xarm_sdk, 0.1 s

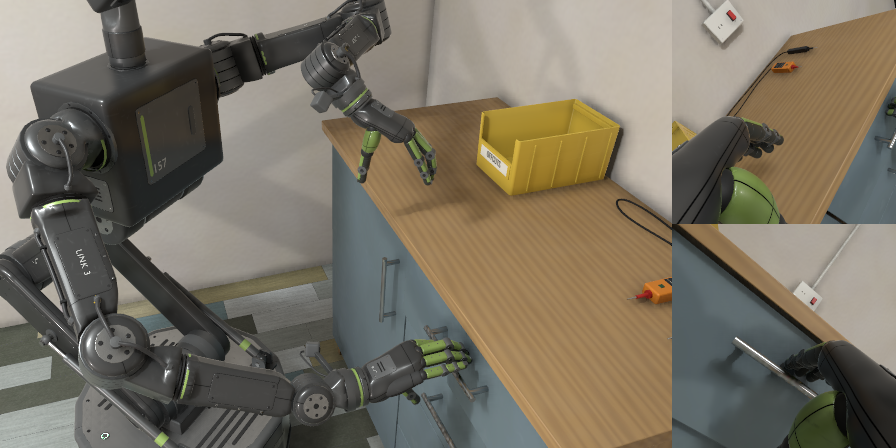R 640 -60 31, 57 56 -60, 42 43 80, 96, tips 15 -12 123, 21 106 124, 4 106 125, -13 107 122, -28 104 102. L 478 120 270, 15 -2 -99, -97 -21 -14, 96, tips 15 12 123, 21 -106 124, 4 -106 125, -13 -107 122, -28 -104 103. Camera 824 -786 814, -38 74 -55, 89 45 0
right.set_servo_cartesian([640.1, -59.5, 31.0, 127.0, 0.2, 135.1])
right.set_gripper_position(850)
right.move_thumb(15.0, -12.0, 123.1)
right.move_index(21.1, 105.7, 124.2)
right.move_middle(3.5, 106.1, 124.9)
right.move_ring(-12.5, 106.7, 121.6)
right.move_little(-28.1, 104.4, 102.2)
left.set_servo_cartesian([478.2, 120.2, 269.7, -171.8, -2.8, -78.3])
left.set_gripper_position(850)
left.move_thumb(14.9, 12.3, 122.9)
left.move_index(21.1, -105.5, 124.1)
left.move_middle(3.8, -106.0, 125.4)
left.move_ring(-12.8, -106.8, 121.9)
left.move_little(-28.2, -103.9, 102.5)

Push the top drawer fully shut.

right.set_servo_cartesian([644.9, -54.3, 31.7, 127.0, 0.1, 135.0])
right.move_thumb(14.9, -11.9, 123.1)
right.move_index(21.1, 105.6, 124.2)
right.move_middle(2.7, 111.3, 124.5)
right.move_ring(-12.6, 106.7, 121.6)
left.set_servo_cartesian([478.3, 120.2, 269.6, -171.8, -2.7, -78.3])
left.move_thumb(15.1, 11.7, 122.7)
left.move_index(21.2, -105.4, 124.4)
left.move_middle(3.8, -106.2, 125.4)
left.move_ring(-12.7, -105.9, 122.0)
left.move_little(-27.9, -103.6, 102.8)
